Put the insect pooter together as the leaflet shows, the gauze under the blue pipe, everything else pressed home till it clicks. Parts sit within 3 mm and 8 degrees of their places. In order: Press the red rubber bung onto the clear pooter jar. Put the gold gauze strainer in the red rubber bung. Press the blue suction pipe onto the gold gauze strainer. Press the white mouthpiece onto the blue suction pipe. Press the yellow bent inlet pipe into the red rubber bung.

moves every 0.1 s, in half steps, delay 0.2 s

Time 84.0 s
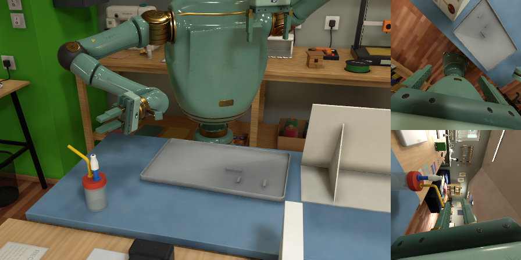C524 R431596477442500419518403487025e400565539 L550556543500600500404500472110e617509571

hold
hold
hold
hold
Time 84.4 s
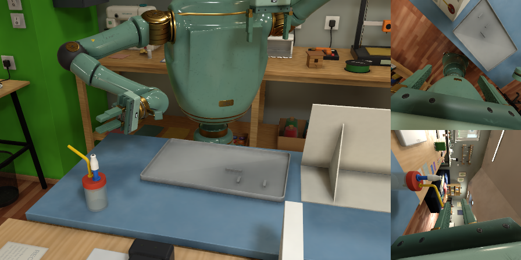C524 R431596477442500419519403487025e400565539 L550556543500600500404500472110e617509571

hold
hold
hold
hold
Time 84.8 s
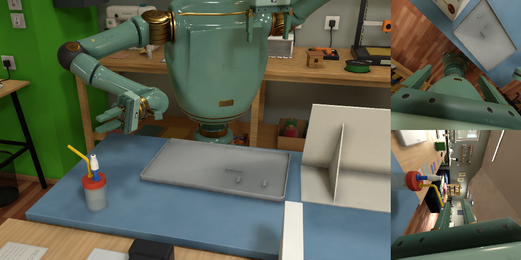C524 R431596477442500419519403487025e400565539 L550556543500600500404500472110e617509571

done
